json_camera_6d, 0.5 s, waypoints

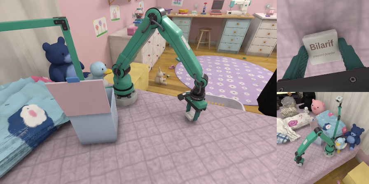R 293 125 756, 3 81 59, -33 -55 77, 54. Camera 583, -3 -81 -59
{"arm": {"position": [0.293, 0.125, 0.756], "rotation": [-0.944, 0.214, -0.251, -0.329, -0.549, 0.768], "gripper": 0.054}}

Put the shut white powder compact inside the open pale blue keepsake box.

{"arm": {"position": [0.138, 0.054, 0.668], "rotation": [-0.689, 0.446, -0.572, -0.724, -0.390, 0.568], "gripper": 0.049}}
